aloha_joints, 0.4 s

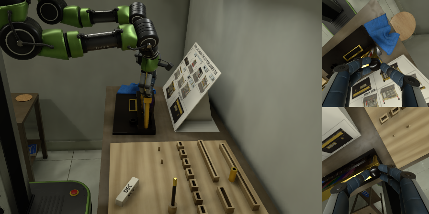R joints -10 2 96 32 -75 124, 500 -92 988, -1 -1 -100, -44 -90 1, 18, tips 0 -20 145, 12 15 146, -12 16 146. L joints -7 1 96 -33 -75 -124, 514 228 988, -2 0 -100, 67 74 -1, 18, tips 0 19 144, 12 -18 146, -12 -16 146. Torso joints 837. Base. Camera 386 -996 1423, 16 86 -48, 99 -14 7
[-0.115, 0.021, 1.682, -0.568, -1.310, -2.156, 0.15, 0.000, 0.019, 0.144, 0.012, -0.018, 0.146, -0.012, -0.016, 0.146, -0.169, 0.033, 1.668, 0.565, -1.302, 2.162, 0.15, 0.000, -0.020, 0.145, 0.012, 0.015, 0.146, -0.012, 0.016, 0.146, 0.837, 0.000, 0.000, 0.000]

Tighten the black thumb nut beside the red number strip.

[-0.028, -0.051, 1.758, -0.216, -1.039, -2.804, 0.03, 0.000, 0.004, 0.138, 0.012, -0.005, 0.142, -0.012, -0.007, 0.142, -0.249, -0.039, 1.742, 0.223, -1.033, 2.798, 0.03, 0.000, -0.005, 0.139, 0.012, 0.006, 0.143, -0.012, 0.004, 0.142, 0.837, 0.000, 0.000, 0.000]
